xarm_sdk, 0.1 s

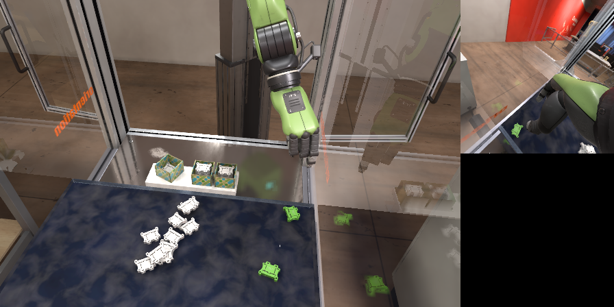R 622 -461 296, 6 14 -99, 91 -41 -1, 31, tips 15 15 124, 15 78 125, 6 44 74, -10 40 66. Camera 947 -898 758, -59 45 -67, 60 80 0
arm.set_servo_cartesian([622.1, -460.7, 296.1, -179.6, -8.6, 65.5])
arm.set_gripper_position(275)
arm.move_thumb(14.9, 14.9, 124.2)
arm.move_index(14.8, 78.3, 125.2)
arm.move_middle(6.2, 43.6, 74.4)
arm.move_ring(-10.1, 40.2, 66.1)

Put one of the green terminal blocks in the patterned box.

arm.set_servo_cartesian([623.7, -460.8, 270.9, -179.7, -8.9, 65.7])
arm.set_gripper_position(276)
arm.move_thumb(14.7, 14.8, 124.1)
arm.move_index(15.0, 78.7, 124.9)
arm.move_middle(6.0, 43.6, 74.9)
arm.move_ring(-10.2, 40.2, 66.2)
